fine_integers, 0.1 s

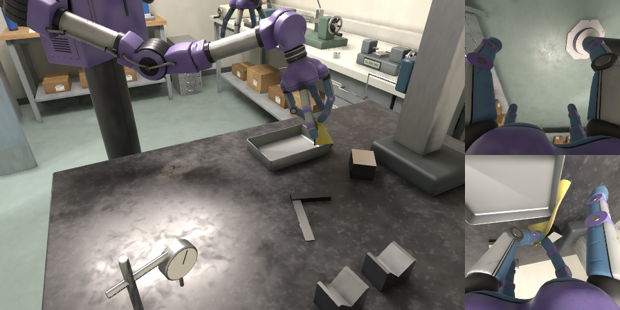R 852 -76 127, 43 -6 -90, 90 10 42, 0, tips 0 -12 176, 123 0 175, 1 8 174, -116 0 177. L 444 405 243, 0 0 -100, 0 -100 0, 195, tips 0 110 179, 110 0 179, 0 -110 179, -110 0 179. Camera 955 -931 528, -34 77 -53, 92 39 -2
85199,-7560,12679,18561,20292,3552,30,0,-1157,17606,12261,-1,17496,71,833,17428,-11602,-8,17668,44400,40539,24335,31404,3,1,19540,0,10978,17881,10986,0,17877,-1,-10986,17877,-10986,-6,17877

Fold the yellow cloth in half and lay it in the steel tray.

83801,-10552,11726,18554,20146,2558,51,0,-441,17183,12955,-1,17018,-36,-41,16902,-11576,-4,17680,44391,40539,24332,31414,0,-2,19540,0,10979,17881,10987,0,17877,-1,-10987,17877,-10987,-6,17877
